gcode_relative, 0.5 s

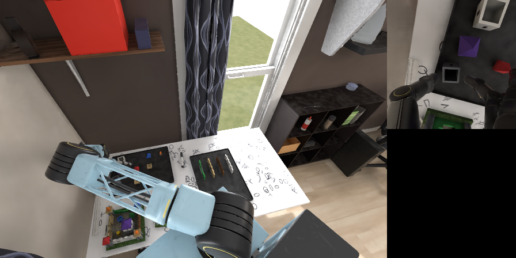R 805 211 77, 0 0 -100, -14 -99 0, 59, tips 0 -42 176, 30 124 157, 0 40 178, -30 124 157. Base. Camera 4 154 1161, 55 -43 -72, -62 -79 0

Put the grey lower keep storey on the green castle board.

G91 G1 X-1.2 Y-0.4 Z-8.1 A0.0 B0.0 C0.0 S57.0
M100 (thumb) 0.0 1.5 -0.1
